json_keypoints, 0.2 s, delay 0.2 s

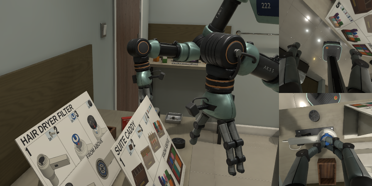R 402 -337 183, -16 13 -98, 67 74 -1, 0, tips 0 -8 146, 12 8 147, -12 9 147. L 517 170 252, 0 0 -100, 0 -100 0, 126, tips 0 75 145, 12 -74 147, -12 -74 147. Base. Camera 958 651 581, -44 -85 -29, -89 45 2
{"right": {"points": [421.2, -352.8, 300.9, 395.5, -344.3, 183.6, 408.9, -329.4, 183.4], "thumb": [0.0, -8.4, 145.6], "index": [11.5, 7.7, 146.7], "middle": [-11.5, 9.5, 146.9]}, "left": {"points": [517.0, 169.5, 371.9, 516.8, 96.6, 251.9, 516.8, 242.7, 252.0], "thumb": [0.0, 75.1, 145.5], "index": [11.5, -74.1, 146.5], "middle": [-11.5, -74.1, 146.5]}, "base": [0.0, 0.0, 0.000]}

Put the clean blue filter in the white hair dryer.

{"right": {"points": [406.9, -341.4, 299.3, 393.7, -343.1, 179.6, 407.0, -328.2, 179.6], "thumb": [0.0, -3.7, 143.6], "index": [11.5, 3.6, 145.1], "middle": [-11.5, 4.6, 145.1]}, "left": {"points": [517.0, 169.5, 371.9, 516.7, 96.7, 251.8, 516.7, 242.8, 252.1]}, "base": [0.0, -0.1, 0.000]}
